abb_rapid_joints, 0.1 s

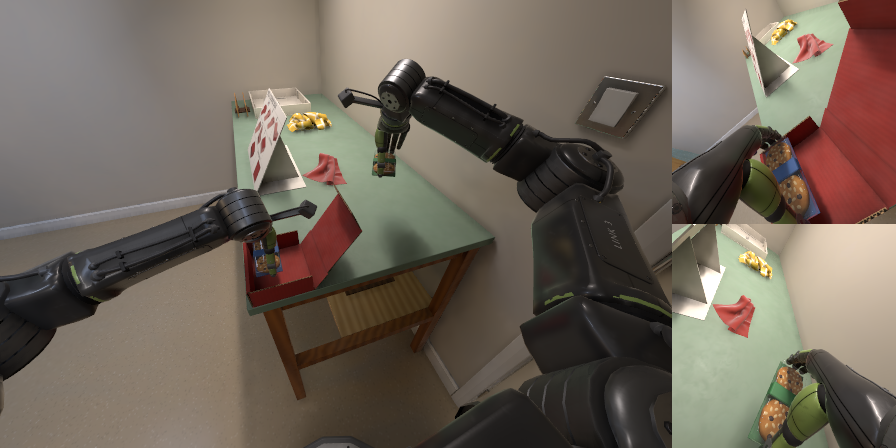R joints 99 53 -80 84 60 -90 60, 590 -380 1079, 0 0 -100, 83 -56 0, 96, tips 15 -18 120, 21 112 121, 4 112 122, -12 111 120, -28 104 102. L joints 83 12 -84 94 48 -86 76, 520 -48 946, 0 0 -100, -99 10 0, 96, tips 15 17 120, 21 -113 121, 5 -112 123, -12 -112 119, -29 -103 103. Torso joints 394. Base. Camera 101 -36 1371, 69 -30 -66, -40 -92 0
T_ROB_R: MoveAbsJ [98.7,53.3,-80.0,84.0,60.1,-89.9,60.4], vmax, fine, tool0;
T_ROB_R: g_MoveTo 96.0;
T_ROB_R: Set_thumb [14.9,-18.2,119.8];
T_ROB_R: Set_index [20.7,112.2,120.9];
T_ROB_R: Set_middle [4.4,111.5,121.6];
T_ROB_R: Set_ring [-12.2,110.7,119.8];
T_ROB_R: Set_little [-28.0,104.2,102.0];
T_ROB_L: MoveAbsJ [83.5,11.9,-84.0,94.4,47.9,-85.8,75.7], vmax, fine, tool0;
T_ROB_L: g_MoveTo 96.0;
T_ROB_L: Set_thumb [15.2,17.1,120.2];
T_ROB_L: Set_index [20.9,-112.7,120.6];
T_ROB_L: Set_middle [4.5,-111.9,122.8];
T_ROB_L: Set_ring [-12.2,-111.6,119.4];
T_ROB_L: Set_little [-28.5,-103.4,102.8];
Set_torso [393.9];
Set_base [0.0,0.0,0.0];

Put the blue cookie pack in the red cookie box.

T_ROB_R: Set_thumb [12.1,-7.9,121.9];
T_ROB_R: Set_index [20.3,97.2,125.6];
T_ROB_R: Set_middle [5.0,107.9,122.1];
T_ROB_R: Set_ring [-11.8,103.2,121.9];
T_ROB_L: MoveAbsJ [82.6,11.9,-84.4,94.3,47.0,-85.6,76.4], vmax, fine, tool0;
T_ROB_L: Set_thumb [11.2,7.1,122.2];
T_ROB_L: Set_index [20.9,-102.3,123.9];
T_ROB_L: Set_middle [4.1,-104.7,123.8];
T_ROB_L: Set_ring [-12.2,-103.6,121.4];
T_ROB_L: Set_little [-28.5,-103.5,103.0];
